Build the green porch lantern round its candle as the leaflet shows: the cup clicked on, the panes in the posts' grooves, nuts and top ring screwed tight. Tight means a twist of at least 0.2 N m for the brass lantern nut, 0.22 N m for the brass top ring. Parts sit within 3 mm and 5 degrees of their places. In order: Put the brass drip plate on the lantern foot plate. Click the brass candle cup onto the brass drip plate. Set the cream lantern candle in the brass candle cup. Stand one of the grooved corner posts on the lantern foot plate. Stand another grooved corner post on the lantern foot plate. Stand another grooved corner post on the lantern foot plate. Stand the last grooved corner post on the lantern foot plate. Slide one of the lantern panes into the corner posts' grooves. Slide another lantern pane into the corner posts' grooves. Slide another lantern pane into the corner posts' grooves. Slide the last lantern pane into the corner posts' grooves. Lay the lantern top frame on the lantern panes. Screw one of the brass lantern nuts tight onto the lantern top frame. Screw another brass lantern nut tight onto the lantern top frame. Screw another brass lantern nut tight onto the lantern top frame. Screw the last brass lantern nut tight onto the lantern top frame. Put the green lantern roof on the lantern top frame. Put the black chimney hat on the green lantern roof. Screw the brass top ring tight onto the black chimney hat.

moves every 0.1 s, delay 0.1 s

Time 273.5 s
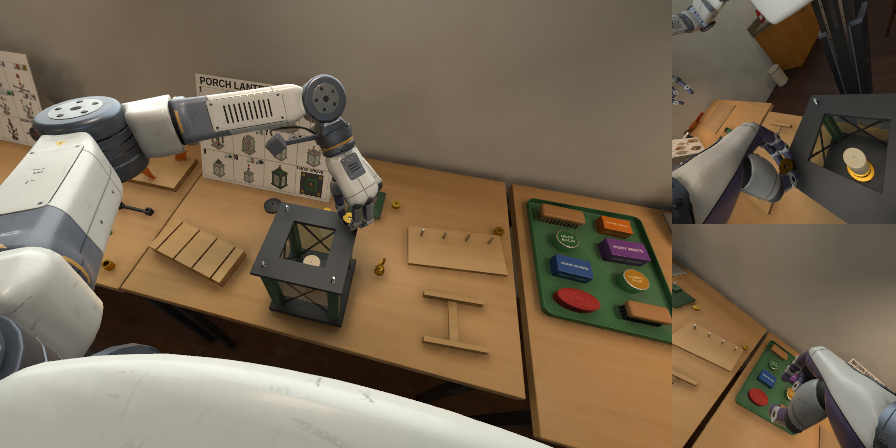C555 R620587296500600500526500597022t515521624i515573625m506543574r490540566l479540559e634549192 L506618336500600500442500581015t520468624i524437625m506438625r490459558l479460553e419566329 E514555

L500500500500512500500t493479492m500509496r500499498l500499499
L500500500500508500500t491479492i498511496m500508497l500499499
L500500500500507500500t490480492m500507497r499499499
L500500500500507500500t489480492r499499499
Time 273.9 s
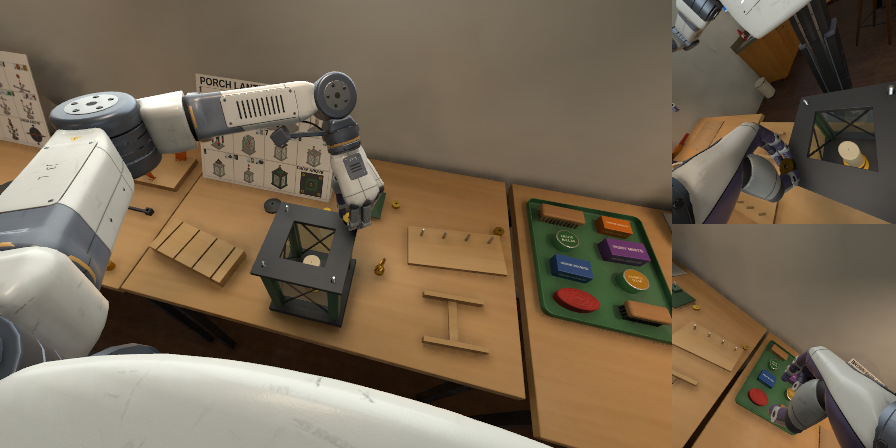C555 R620587296500600500526500597022t515521624i515573625m506543574r490540566l479540559e634549192 L506618336500600500456500590015t522468624i523436625m506439625r490458556l478458551e424565331 E514555

L500500499500507500500
L500500499500507500500t488479492i499513496m500508497
L500499500500507500500t488477491m500509496r500499500
L500499500500507500500t487477491
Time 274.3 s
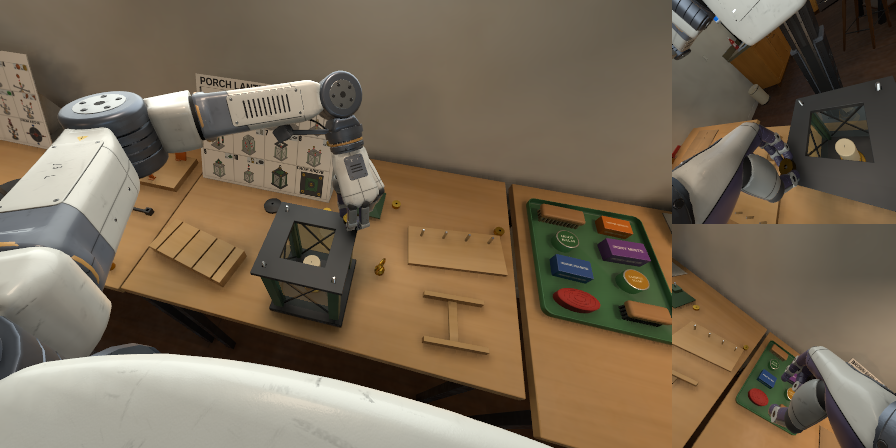C555 R620587296500600500526500597022t515521624i515573625m506543574r490540566l479540559e634549192 L506618336500600500463500593015t521468624i524437625m505438625r490458556l478458551e425565331 E514555

L501500500500507500500i498510497
L502500500500507500500t487479491
L502500500501507500500
L502500499501511500500t487481492i498508497
